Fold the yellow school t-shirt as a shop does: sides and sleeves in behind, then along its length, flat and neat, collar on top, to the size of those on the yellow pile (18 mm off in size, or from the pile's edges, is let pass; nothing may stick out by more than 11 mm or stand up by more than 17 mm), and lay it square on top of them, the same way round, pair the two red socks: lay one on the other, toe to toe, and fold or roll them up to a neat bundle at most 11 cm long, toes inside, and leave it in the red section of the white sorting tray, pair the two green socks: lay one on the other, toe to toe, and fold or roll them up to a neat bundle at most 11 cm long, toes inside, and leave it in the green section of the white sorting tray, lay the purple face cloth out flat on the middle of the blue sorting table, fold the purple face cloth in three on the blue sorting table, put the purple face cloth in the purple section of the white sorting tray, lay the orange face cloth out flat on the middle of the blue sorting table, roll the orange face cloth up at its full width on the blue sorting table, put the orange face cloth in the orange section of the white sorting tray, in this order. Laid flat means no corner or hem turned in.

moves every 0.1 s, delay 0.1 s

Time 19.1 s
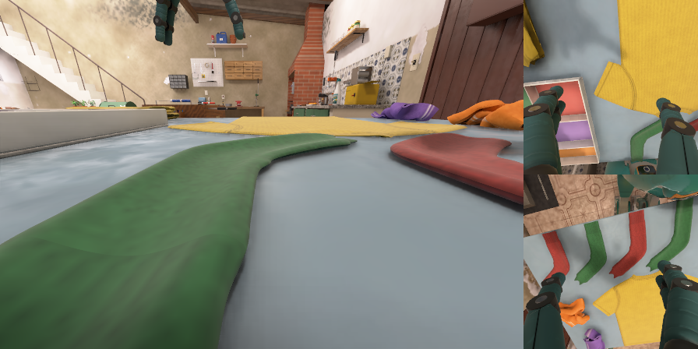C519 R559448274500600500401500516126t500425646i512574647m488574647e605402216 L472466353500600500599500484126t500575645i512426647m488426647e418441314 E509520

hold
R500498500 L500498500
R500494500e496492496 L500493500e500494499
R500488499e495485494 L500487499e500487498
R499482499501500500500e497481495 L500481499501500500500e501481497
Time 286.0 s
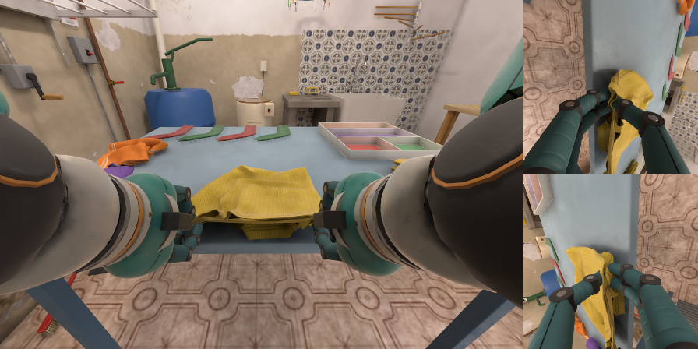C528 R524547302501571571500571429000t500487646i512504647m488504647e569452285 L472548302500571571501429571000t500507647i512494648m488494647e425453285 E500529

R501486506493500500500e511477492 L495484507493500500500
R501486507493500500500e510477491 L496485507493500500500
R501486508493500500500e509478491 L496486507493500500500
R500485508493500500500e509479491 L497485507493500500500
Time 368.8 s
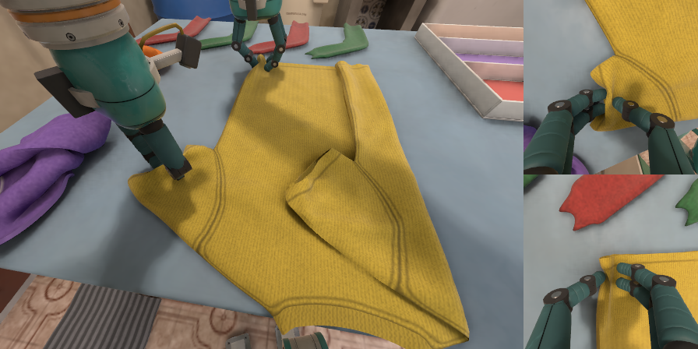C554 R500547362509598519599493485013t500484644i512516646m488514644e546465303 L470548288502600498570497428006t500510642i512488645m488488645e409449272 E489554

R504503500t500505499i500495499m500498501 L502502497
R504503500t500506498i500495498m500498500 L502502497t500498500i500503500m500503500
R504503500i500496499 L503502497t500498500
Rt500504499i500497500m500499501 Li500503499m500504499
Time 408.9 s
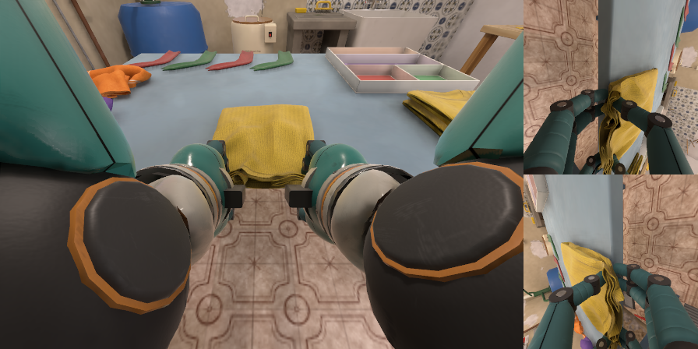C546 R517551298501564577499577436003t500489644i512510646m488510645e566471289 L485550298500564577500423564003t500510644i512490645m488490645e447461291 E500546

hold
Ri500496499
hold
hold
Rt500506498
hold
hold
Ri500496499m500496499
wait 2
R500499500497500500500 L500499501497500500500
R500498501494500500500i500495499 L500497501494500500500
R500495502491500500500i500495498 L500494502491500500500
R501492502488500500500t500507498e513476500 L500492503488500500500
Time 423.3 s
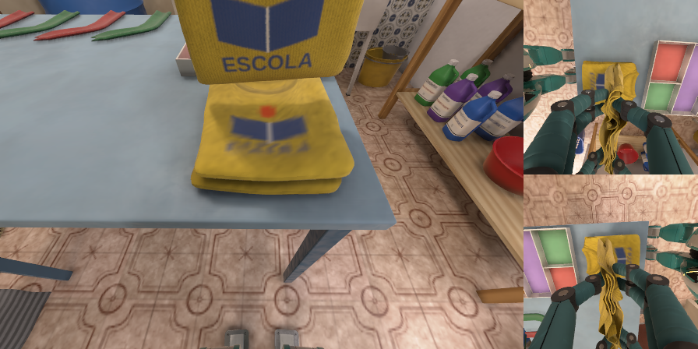C554 R518479309500600499499499400002t500490644i512510646m488510646e585417278 L487477309500600499501501600003t500510643i512490645m488489646e421409276 E500554

R503502481 L500501480
R502502481498500500500 L500501482498500500500
R501501481 L500500482
R501501481498500500500 L500500482499500500500
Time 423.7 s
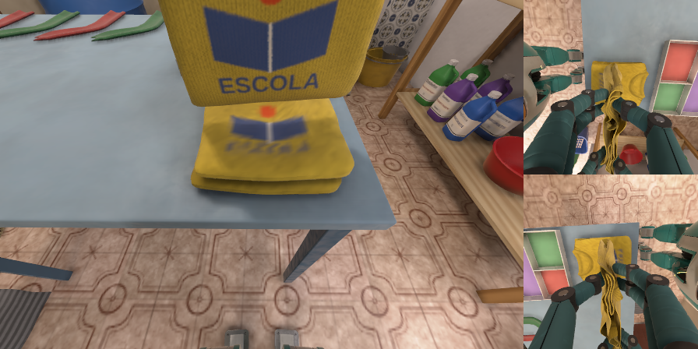C554 R518480301500600497499497400002t500490644i512510646m488510646e588416276 L487478301500600497501503600003t500510643i512490645m488489646e419408274 E500554

R501503481498500500500 L500500481498500500500
R500504481498500500500 L500500481
R500504481498500500500 L500500482498500500500
R500504482498500500500 L499501482498500500500
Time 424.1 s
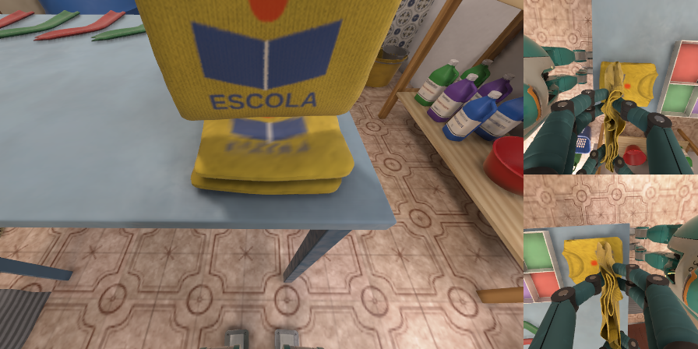C554 R519481293500600494499494400002t500490644i512510646m488510646e590416274 L487478293500600495501505600003t500510643i512490645m488489646e417407272 E500554

R500504482498500500500 L499502482497500500500
R500504482497500500500 L500503482497500500500e499496496
R500505482 L500505482
R500505482498500500500 L501506481498501500500
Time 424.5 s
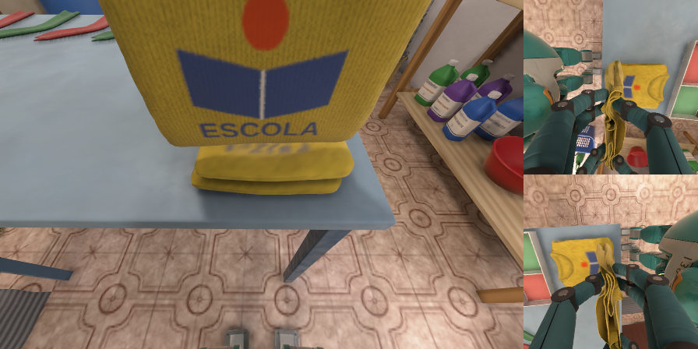C554 R518483285500600492499492400002t500490644i512510646m488510646e591416273 L487480285500600492501508600003t500510643i512490645m488489646e416406271 E500554

R500505484497500500500 L500506483497500500500
R500503488 L499504487498500500500
R500502491i500494498 L500503491499500500500
R500501493499500500500 L501503493499500500500
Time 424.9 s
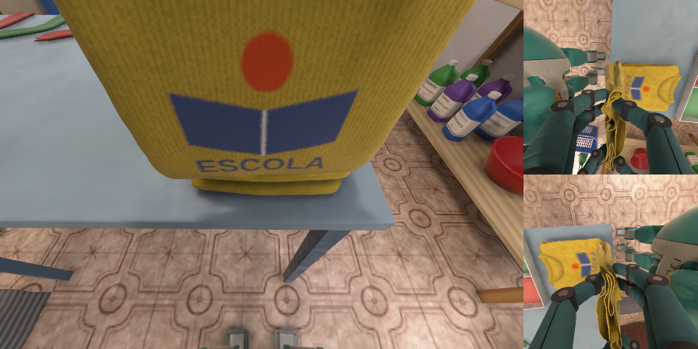C554 R519485279500599489498489401002t500490644i512510646m488510646e591416273 L486482279500599489502511599003t500510643i512490645m488489646e415406270 E500554

hold
R500501499 L500501499
hold
R500500500
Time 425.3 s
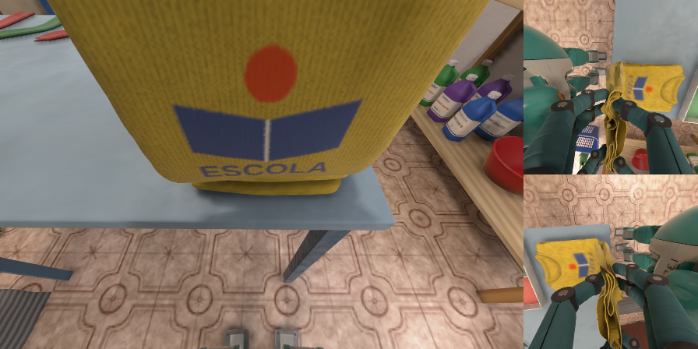C554 R518485278500599488498488401002t500490644i512510646m488510646e592416273 L487482278500599488501512599003t500510643i512490645m488489646e416406271 E500554

hold
hold
hold
hold
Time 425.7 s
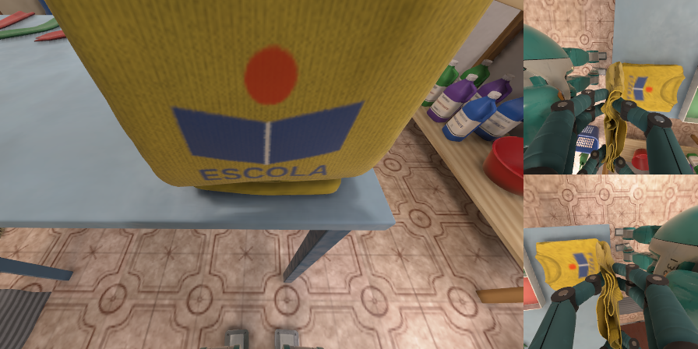C554 R518485278500599488498488401002t500490644i512510646m488510646e592416273 L487482278500599488501512599003t500510643i512490645m488489646e416406271 E500554

hold
hold
hold
hold
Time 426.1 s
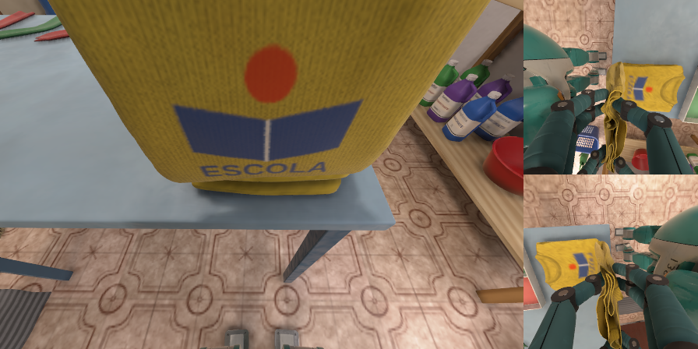C554 R518485278500599488498488401002t500490644i512510646m488510646e592416273 L487482278500599488501512599003t500510643i512490645m488489646e416406271 E500554

hold
R502504500 L500503500
R503508499 L501506500
R504512501 L502509502
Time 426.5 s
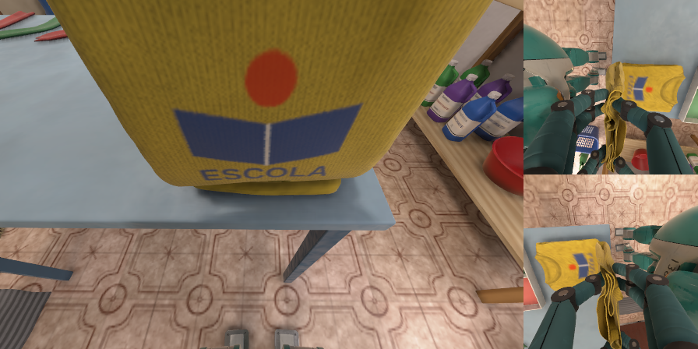C554 R519487278500599488498488401002t500490644i512510646m488510646e592417274 L487484278500599488501512599003t500510643i512490645m488489646e416406271 E500554

R503513504499500500500e501504502 L502510506499500500500
R501512509 L501510512
R500509514499500500500 L500509516499500500500
R500508516499500500500 L500509517499500500500
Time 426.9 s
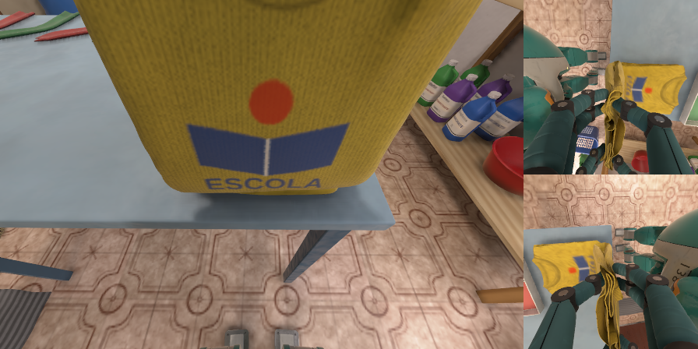C554 R520492281500599487498487401002t500490644i512510646m488510646e592419275 L487488282500599487501513599003t500510643i512490645m488489646e417409274 E500554

R500509516499500500500 L501509517499500500500
R499510514499500500500 L501510517499500500500
R499510513499500500500 L500511517499500500500
R499510514499500500500 L500510516
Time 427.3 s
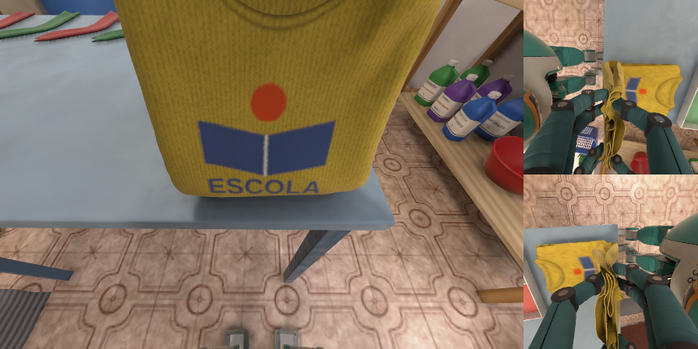C554 R520496288500599485498485401002t500490644i512510646m488510646e590423278 L488492290500599485501515599003t500510643i512490645m488489646e419414278 E500554

R500510515 L500509515499500500500
R500510515499500500500 L499510514
R500509514 L499511514499500500500
R500510514499500500500 L499512514
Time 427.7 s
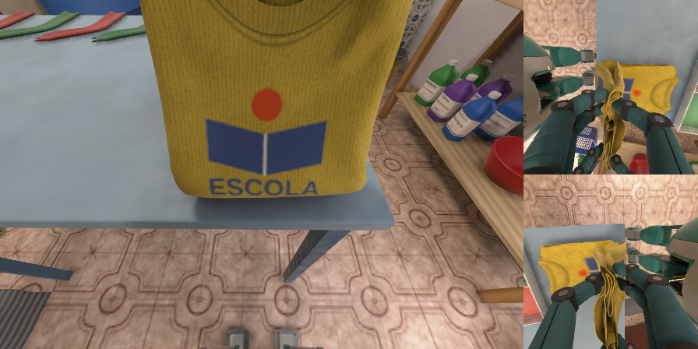C554 R520500294500599483498483401002t500490644i512510646m488510646e589426280 L487496296500599483501517599003t500509643i512490645m488489646e420418280 E500554

R501511514 L499512514499500500500
R501512513499500500500 L500512513499500500500
R500512512 L500512512499500500500
R499513512499500500500 L500512512499500500500
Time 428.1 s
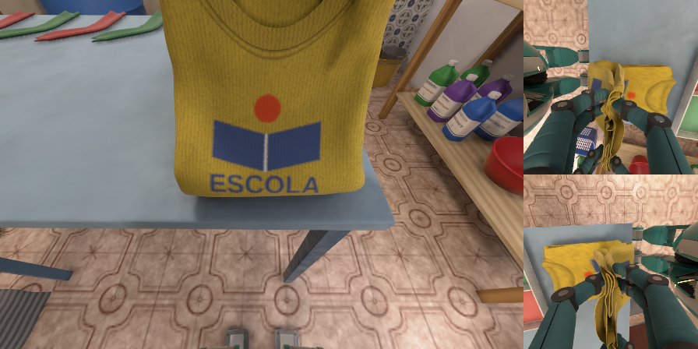C554 R520505300500598482498482402002t500490644i512510646m488510646e587430282 L487502301499598481502519598003t500509643i512489645m488489646e422422283 E500554

R498513512 L501512512499500500500
R499513512499500500500 L501513512499500500500e507507506
R500512511e495507505 L500514513
R500513511499500500500e495507504 L499513514499500500500
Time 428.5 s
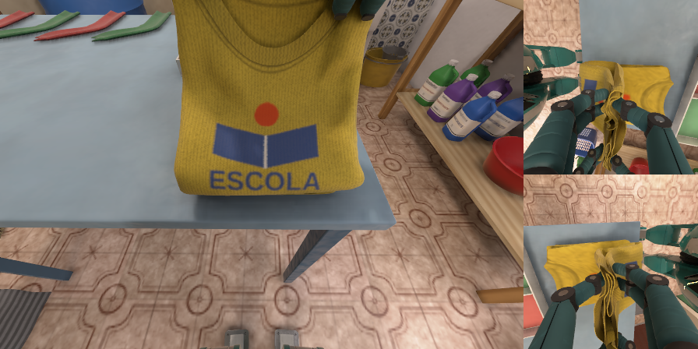C554 R519510304500598480498480402002t500490644i512510646m488510646e585433284 L487506306499598480502520598003t500509643i512489645m488489646e425425285 E500554

R500510512499500501500e494506503 L499512513
R500513511e495510504 L499515511499500500500
R500513511499500500500 L499515511499500500500
R500512511 L500513512499500500500
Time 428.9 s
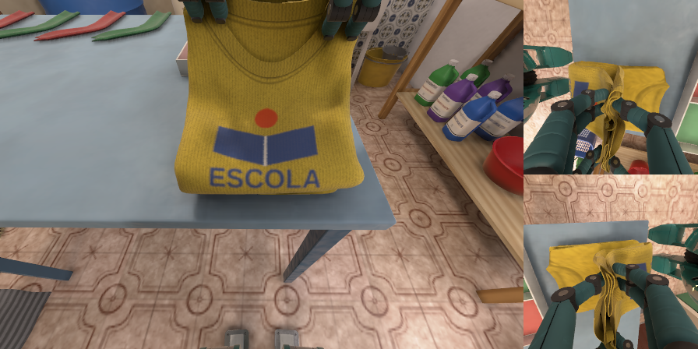C554 R519516309499598478499478402002t500490644i512510646m488510646e582438287 L487513312499598478502522598003t500509643i512489645m488489646e428431288 E500554

R500513511499500500500 L500514513499500500500
R500513510499500500500 L500513512499500500500
R500513510499500500500 L500514511499500500500
R499513511499500500500 L500514511499500500500
